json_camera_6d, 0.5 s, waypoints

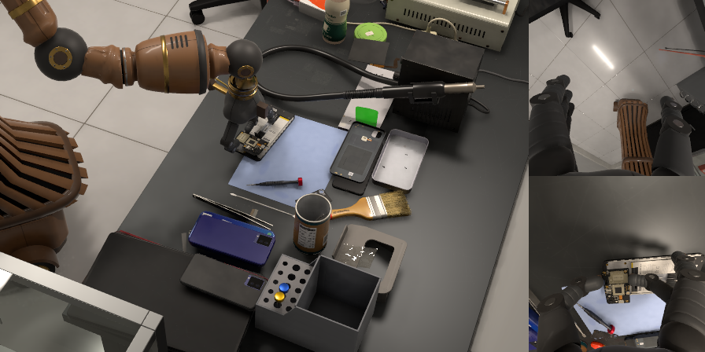R -47 -81 1890, -2 62 78, 52 -66 54, 32, tips 0 -27 129, 23 82 143, 0 22 131, -23 83 142. L -157 -796 2257, -2 63 77, 37 72 -58, 126, tips 0 76 145, 23 -74 147, 0 -74 147, -23 -74 147. Camera 1438, 2 -63 -77
{"right": {"position": [-0.047, -0.081, 1.890], "rotation": [-0.852, -0.422, 0.311, 0.524, -0.658, 0.542], "gripper": 0.032, "thumb": [0.000, -0.027, 0.129], "index": [0.023, 0.082, 0.143], "middle": [0.000, 0.022, 0.131], "ring": [-0.023, 0.083, 0.142]}, "left": {"position": [-0.157, -0.796, 2.257], "rotation": [0.927, -0.276, 0.254, 0.374, 0.724, -0.580], "gripper": 0.126, "thumb": [0.000, 0.076, 0.145], "index": [0.023, -0.074, 0.147], "middle": [0.000, -0.074, 0.147], "ring": [-0.023, -0.074, 0.147]}}

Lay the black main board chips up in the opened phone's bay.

{"right": {"position": [-0.048, -0.079, 1.894], "rotation": [-0.847, -0.443, 0.295, 0.531, -0.672, 0.516], "gripper": 0.017, "thumb": [0.000, -0.023, 0.128], "index": [0.023, 0.082, 0.143], "middle": [0.000, 0.017, 0.129], "ring": [-0.023, 0.082, 0.143]}, "left": {"position": [-0.157, -0.796, 2.257], "rotation": [0.927, -0.276, 0.254, 0.374, 0.724, -0.580], "gripper": 0.126, "thumb": [0.000, 0.076, 0.145], "index": [0.023, -0.074, 0.147], "middle": [0.000, -0.074, 0.147], "ring": [-0.023, -0.074, 0.147]}}
